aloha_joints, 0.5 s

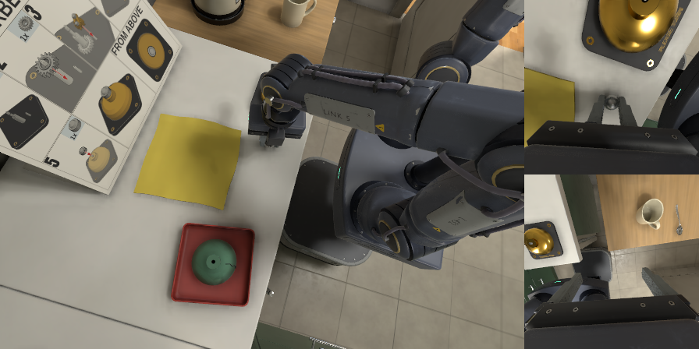R joints 11 -3 19 94 -19 91 8, 354 -271 196, 0 0 -100, 0 -100 0, 110. L joints -48 25 -31 109 -7 56 130, 395 105 19, 0 0 -100, -95 -30 0, 24. Torso joints 455. Base. Camera 384 379 598, 0 -31 -95, -93 -34 11
[-0.830, 0.440, -0.543, 1.905, -0.130, 0.970, 2.270, 0.22, 0.188, -0.049, 0.327, 1.646, -0.330, 1.591, 0.141, 1.00, 0.455, 0.000, 0.000, 0.000]

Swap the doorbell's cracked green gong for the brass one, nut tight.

[-0.935, 0.444, -0.509, 1.700, -0.108, 1.206, 2.371, 0.00, 0.188, -0.048, 0.328, 1.645, -0.330, 1.592, 0.141, 1.00, 0.455, 0.000, 0.000, 0.000]
